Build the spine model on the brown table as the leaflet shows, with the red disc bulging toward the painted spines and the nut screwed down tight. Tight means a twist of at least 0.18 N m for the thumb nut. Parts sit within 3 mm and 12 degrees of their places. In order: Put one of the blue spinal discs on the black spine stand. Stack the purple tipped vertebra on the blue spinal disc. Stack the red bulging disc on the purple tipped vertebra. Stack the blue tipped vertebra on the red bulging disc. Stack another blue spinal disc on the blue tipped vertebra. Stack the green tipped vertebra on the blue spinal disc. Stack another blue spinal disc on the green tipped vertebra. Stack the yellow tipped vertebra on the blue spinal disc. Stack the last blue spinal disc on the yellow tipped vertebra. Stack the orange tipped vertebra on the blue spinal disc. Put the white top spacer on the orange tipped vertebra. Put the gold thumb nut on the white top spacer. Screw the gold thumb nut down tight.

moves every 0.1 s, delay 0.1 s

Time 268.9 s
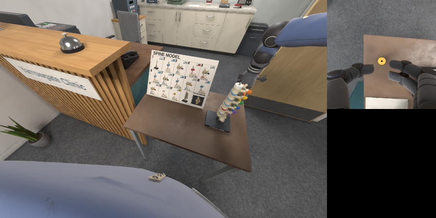C551 R621630381500600499468499405033t500471658i515527660m485527660e658501288

R500512499501497500500
R500505499
hold
hold
hold
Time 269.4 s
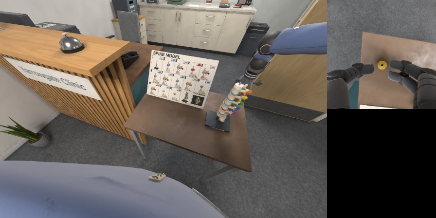C551 R621635381500600500472500404033t500471658i515527660m485527660e658503288

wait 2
R499502499
R499506500e505515502
R499511500e508523502
R499514499e507523503
R498512499500499500500e504516503
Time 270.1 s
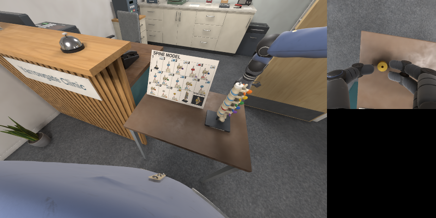C551 R621641381500600500472500404033t500471658i515527660m485527660e661510289

R498507499e501508503
R499502499
hold
R499499500
R499499500
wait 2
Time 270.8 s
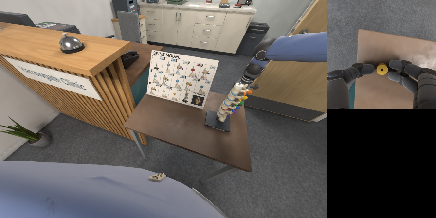C551 R621643381500600500473500404033t500471658i515527660m485527660e661512290

R499499499
R499500499
hold
R499500500
hold
R499500500
hold
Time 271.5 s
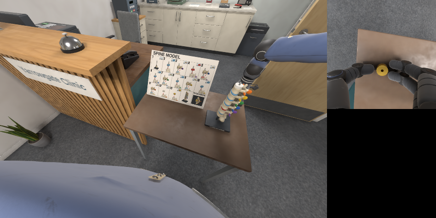C551 R621643381500600500473500404033t500471658i515527660m485527660e661512290

hold
Rt500505500i500496500m500496500
Ri500495500m500495500
Rt500505500i500495500m500495500
R498499499i500495500m500495500
Rt500502500i500495500m500495500
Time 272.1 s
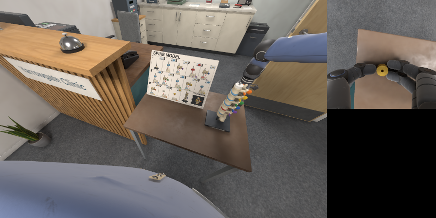C551 R621644381500600500473500404022t500477658i515522660m485522660e661512290

Rt500502500i500495500m500495500
Rt500498500i500495500m500500501
R499500500i500495500m500501500
Rt500501500i500500499m500499500
Rt500504499i500500499m500498499
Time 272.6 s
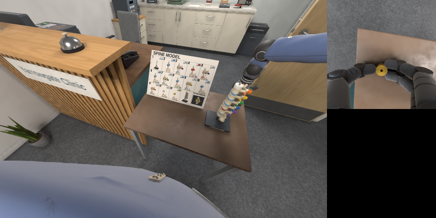C551 R621644381500600500473500404019t500476658i515516660m485520660e661512290

Rt500505498m500496499
R499499499i500498500m500497499
Rt500503499i500498499m500496499
Rt500503499i500497499
R499500500
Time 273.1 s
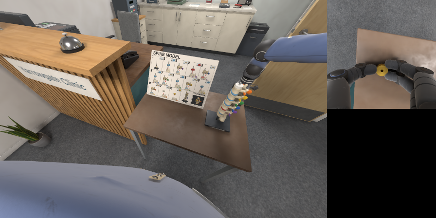C551 R621644381500600500473500404017t500478658i515517659m485518660e661512290

hold
hold
hold
R499498500
R499496500
R499494499
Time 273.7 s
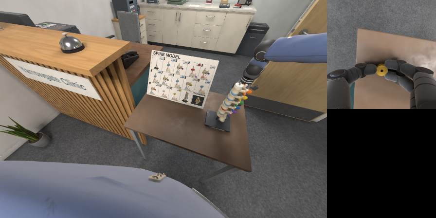C551 R621644381500600500473500404017t500478658i515516659m485518660e661512290

R499493499
R499491500
R498489500
R498489500
R499490500
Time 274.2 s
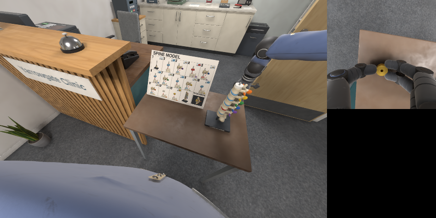C551 R621640381500600500473500404017t500478658i515516659m485518660e661510289

R500492500
R500493500
hold
hold
hold
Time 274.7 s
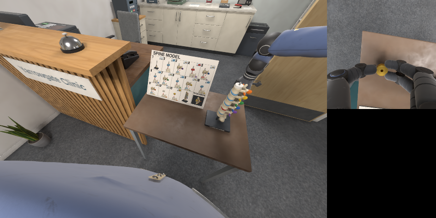C551 R621637381500600500473500404017t500478658i515516659m485518660e661509288

R499493499500499500500
R499486499500497500500
R498479499500495500500
R497474499500493500500
R498468499500491500500e495481495
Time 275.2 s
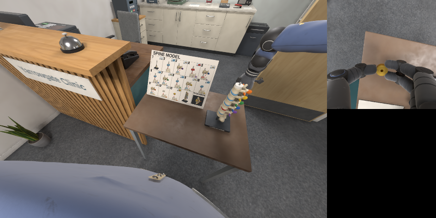C551 R620628380500600500482500402017t500478658i515516659m485518660e661504286

R499463497500490500500e494477493
R498460496500489499500
R496459497500488500500
R495459498499487500500
R496460498499486500500
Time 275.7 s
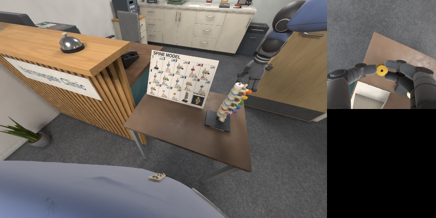C551 R620608379500600500502500400017t500478658i515516659m485518660e658491281

R495460497499485500500e490477493
R495461496500484500500e489476492
R495461496500484499500
R495462496500484500500
R493465495499483500500
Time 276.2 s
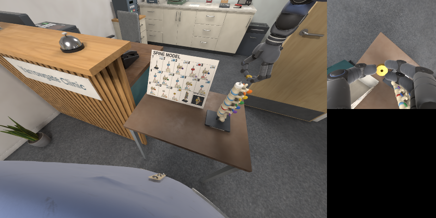C551 R618586377500600501535501406017t500478658i515516659m485518660e653477275

R492469493499483500500
R487470489500483500500
R483471485500483500500
R480473481499484500500e492481488
R477475478499484500500
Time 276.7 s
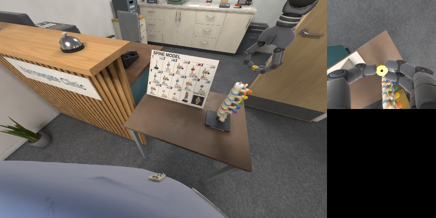C551 R610571370500600500563500422017t500478658i515516659m485518660e648467268

R475477476500484500500
R474479475500484500500
R473483475499484500500
R473488475499484500500e496489489
R473493476499483500500e498492489
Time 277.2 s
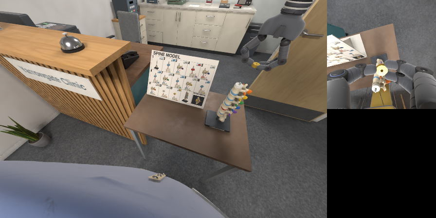C551 R596562356501600501584500445017t500478658i515516659m485518660e646459260

R474498475499483501500e501496490
R474503475499483501500
R474506476499484501500
R476508479499487500500
R481509483500490500500
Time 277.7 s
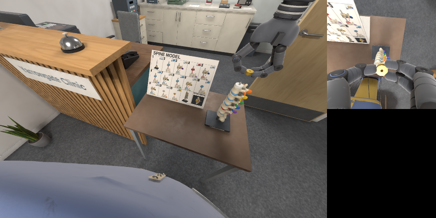C551 R584565345501600500595499469017t500478658i515516659m485518660e646457257

R487508488500494501500
R492506493499497501500
R496504496
R497502498
R498499499
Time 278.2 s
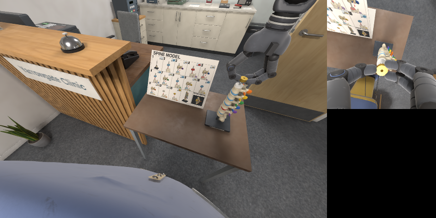C551 R580569341500600499597500475017t500478658i515516659m485518660e647458257

hold
hold
hold
R499500501
R499500502
R499501502
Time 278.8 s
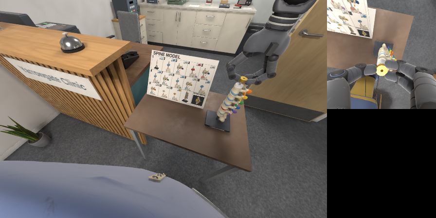C551 R580569342500600499597500475017t500478658i515516659m485518660e647459257

R499501501500499499500
hold
R498499499500500500500e500499499
hold
R499499500
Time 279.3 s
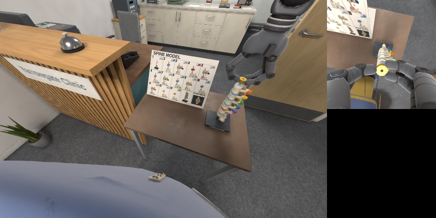C551 R581570342500600499597499476017t500478658i515516659m485518660e646458258

hold
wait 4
R498498499
hold
hold
hold
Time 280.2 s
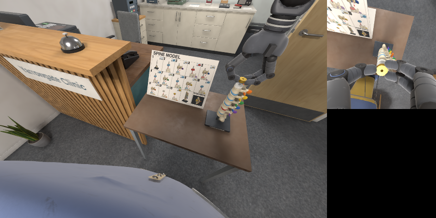C551 R581570342500600499597499476017t500478658i515516659m485518660e646458258

hold
R498499499
R498500499
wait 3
R499499500
R499500500t500503500i500498500m500496498
hold
R498499499
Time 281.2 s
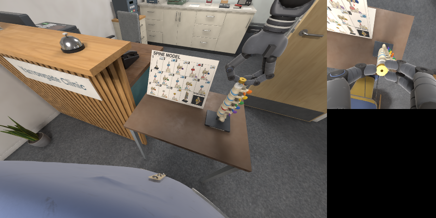C551 R581570342500600499597499476017t500478659i515517660m485518660e646458258

R498499499
hold
hold
hold
R499499499500502500500
R499500499500506500500
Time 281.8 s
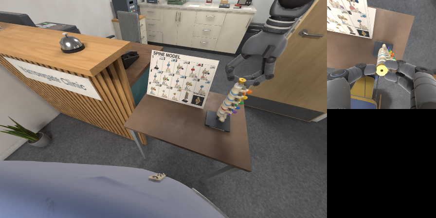C551 R581571342500600499597499475017t500478659i515516660m485518660e647459258

R498500500500510500500
R498500500500514499500
R499499500500518499500
R499499499500522500500
R499500499500525500500
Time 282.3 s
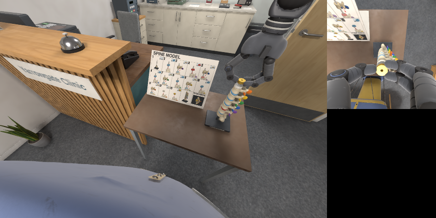C551 R581571342501600499588499452017t500478659i515516660m485518660e648461259

R499500500500526500500
R498499500500525499500
R498499499500525499500
R498500499500525499500
R499500500500526500500
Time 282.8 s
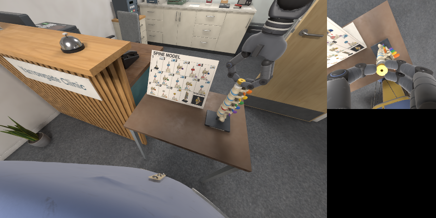C551 R581571342501600499554499416017t500478659i515516660m485518660e650464261

R499499500500526500500
R499499500501525499500
R498499500501525499500
R498499499500525500500
R499500499500524500500
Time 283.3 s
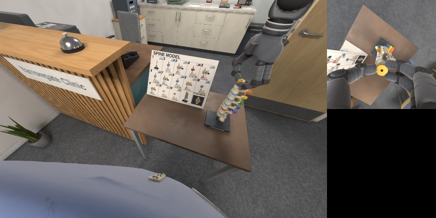C551 R581572342500600499504499400017t500478659i515517660m485518660e652467262

R499500500500520500500
R498499500500516500500
R498499500500511500500
R498499500500507500500
hold
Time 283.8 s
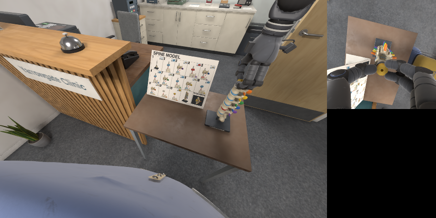C551 R581572342500600499476499403017t500478659i515517661m485518660e653469263

hold
hold
R498499500500503499500
R498500499500507499500
R498500499500512500500
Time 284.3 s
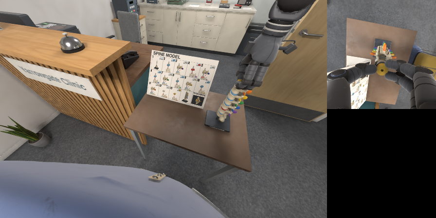C551 R581572342501600500472500404017t500478659i515517661m485518660e653469263

R499500499500516500500t500503498i500497498m500497499
R499500499500521500500
R498500499500524500500
R498499499500526500500
R498499499500526499500
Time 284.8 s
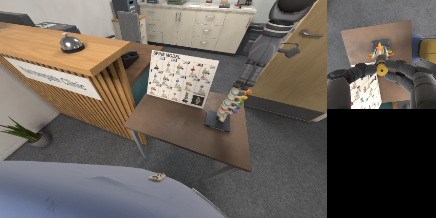C551 R581573342500600500439500421017t500478658i515516660m485518660e655472264

R498499500500526499500
R498499500500526500500
R499500499500526500500
R499499499500526500500
R498499499500526499500
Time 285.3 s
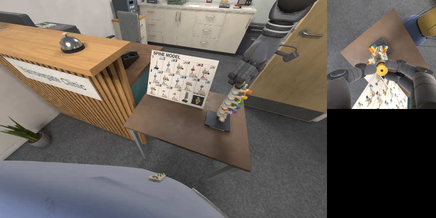C551 R581573342500600500408500461017t500478658i515516660m485518660e657475265

R498499499500526499500
R498499500500527500500
R498500500500527500500
R499499499500526500500
R498499499500526500500
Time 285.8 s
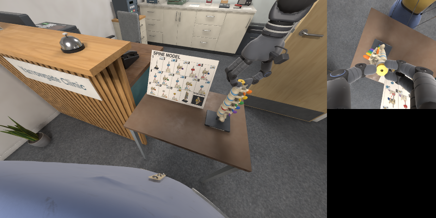C551 R581573342500600500401500515017t500478658i515516660m485518660e658477267

R498499499500526500500
R499499500500526499500
R498500500500526499500
R498499500500526500500
R499499499500526500500
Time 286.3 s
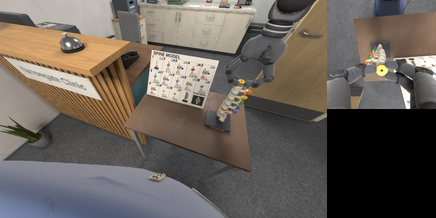C551 R581573342500600499421501561017t500478658i515516659m485518660e659480268

R499499499500526500500
R498499500500526500500
R498500500500526499500
R498500500500523499500
R498499500500518500500
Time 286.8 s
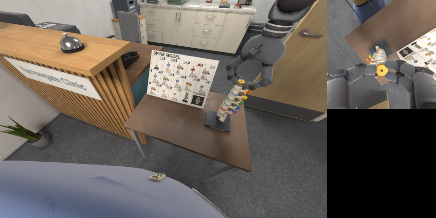C551 R581573342501600499454501589017t500478658i515516659m485518660e659482270

R499499499500514500500
R499499499500510500500
R498499500500505500500i500499500m500498500
Rt500504498i500498499
Rt500503499i500499500
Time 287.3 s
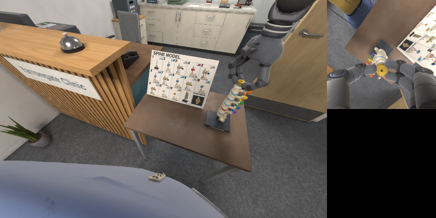C551 R581573342500600499473501596017t500478658i515516659m485518660e659482269

hold
Rt500502499m500499500e500496496
Rt500501500i500499500
Rt500499500i500501500m500501500
Rt500498500i500502500m500502500
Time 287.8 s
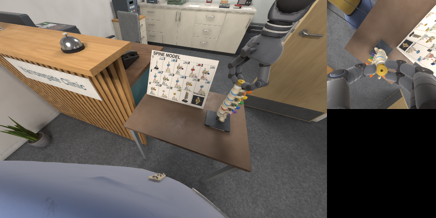C551 R581573342500600499472501596018t500477659i515517660m485519660e659480269

Rt500497500i500504500m500504500
R499499499t500496500i500505500m500505500
Rt500495500i500508500m500506500
Rt500498500
hold
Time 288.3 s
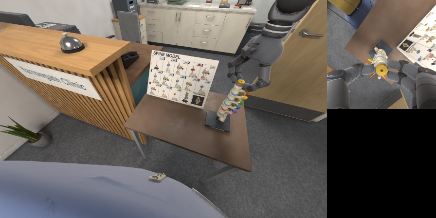C551 R581573342500600499472501596031t500471659i515525660m485525660e659480269

hold
R498499499500499500500
R498499499500493500500e498493494
R499499500500486500500e492481489
R498498500500477500500e486469484
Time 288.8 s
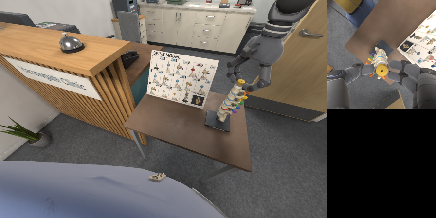C551 R581573342500600499458501591032t500472659i515526660m485526660e657476266

R498498499500470500500e482464481
R499498499500462500500e487475485
R500498499500457501500e496490491
R501499500500454501500
R500499500500454501500e499496496
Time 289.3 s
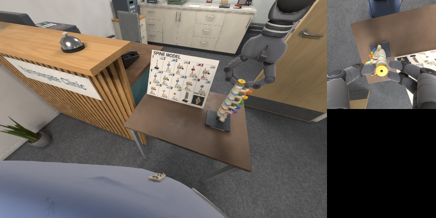C551 R581573342500600499410501543032t500472659i515526660m485526660e651464261

R499499500500454500500
R498499500500453500500e497495497
R498499500500454500500
R498499500500454500500e497495497
R498499500500454500500
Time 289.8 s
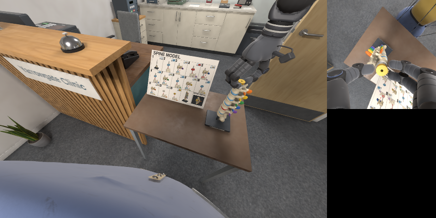C551 R581573342501600499413500450032t500472659i515526660m485526660e648460259

R499498500500454500500e497494497
R499498500500454501500
R498498500500455501500
R499499500500455500500
R498498500500454500500
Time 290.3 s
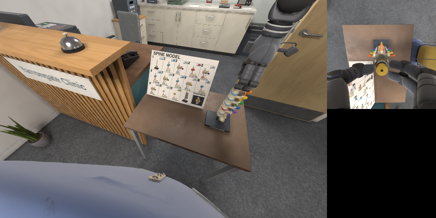C551 R581573342500600499474499403032t500472659i515526660m485526660e646458258

R497498500500452500500
R498499500500451500500e496496497
R498499499500452500500
R498498499500452500500e495494497
R498498499500451501500
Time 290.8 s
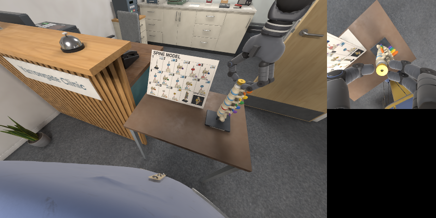C551 R581572342501600499561499421032t500472659i515526660m485526660e643455257

R498499499500451501500e495494497
R498500499500451500500
R498498499500452500500
R499498499500452500500e494493496
R499499499500451500500
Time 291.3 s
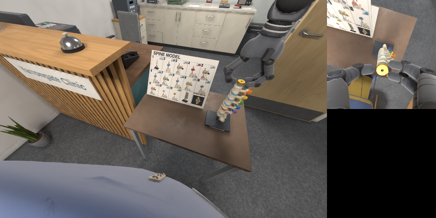C551 R581573342501600499599499511032t500472659i515526660m485526660e639451255

R498499499500453500500e493493497
R498498500500460500500
R498498500500469500500
R499499499499477500500
R499499499499484500500
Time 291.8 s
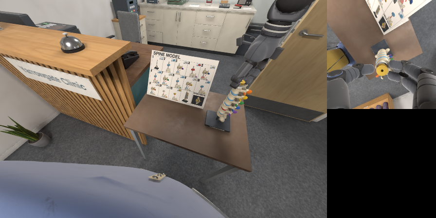C551 R581573342501600499576500565032t500472659i515526660m485526660e636447254

hold
hold
Rt500505500i500498500m500497500
Rt500508500i500495500m500495500
Rm500495500
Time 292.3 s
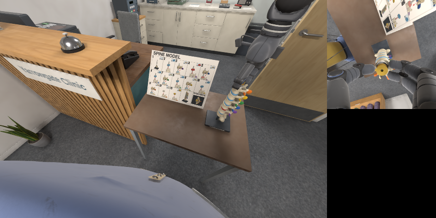C551 R581573342501600499572500569025t500476659i515524660m485524660e636447254

Ri500495500m500495500
Rt500497500i500495500m500495500
Ri500495500m500495500
Ri500495500m500500499
Ri500495500
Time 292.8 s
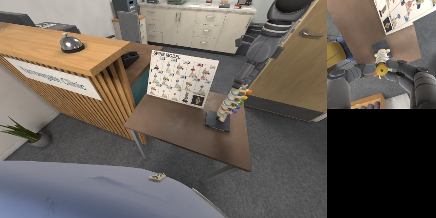C551 R581573342501600499572500569020t500475659i515517660m485519660e636447254

Rt500503499i500500499m500498499
Rt500505498i500499499m500496499
hold
Rt500502499
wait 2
R498499499500501500500
R498499499500506500500
R499499500501511500500i500498499
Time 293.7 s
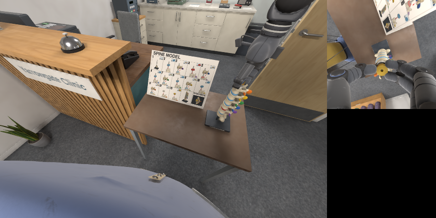C551 R580573342501600499575500566018t500477658i515517660m485518660e636447254

R499499500501517500500t500502499
R498500499500523500500i500499499
R498500500500528500500
R498500500500531499500
R499500500500533499500i500498499
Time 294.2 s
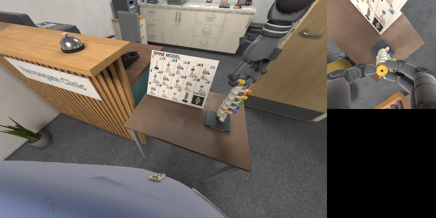C551 R580573342501600499598499521017t500478658i515517659m485518660e639451255

R498499500500533500500
R498499500500533500500
R499500500500533499500m500496498
R499500500500533499500
R499499499501533499500
